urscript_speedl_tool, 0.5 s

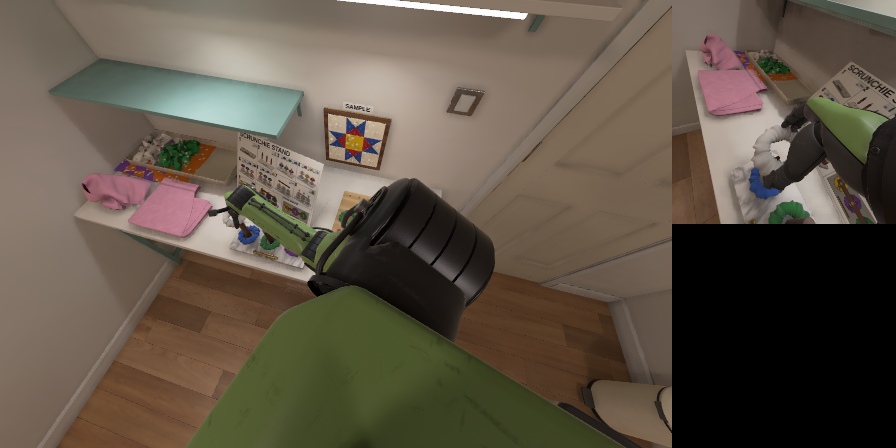R -370 691 434, -27 95 -12, -42 -1 91, 79, tips 16 0 125, 24 95 126, 6 94 126, -10 43 56. Base. Head -58 60. Camera 1640, 0 87 50, 100 0 0

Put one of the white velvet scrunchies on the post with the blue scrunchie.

speedl(in_tool([0.005, 0.004, 0.009, 0.02, -0.01, -0.01]), a=5)
rq_move(84)
set_thumb([-0.003, 0.000, 0.000])
set_index([0.000, 0.000, 0.000])
set_middle([0.000, 0.000, 0.000])
set_ring([0.000, 0.000, 0.000])
set_base([0.000, 0.000, 0.000])
set_head([0.00, 0.00])
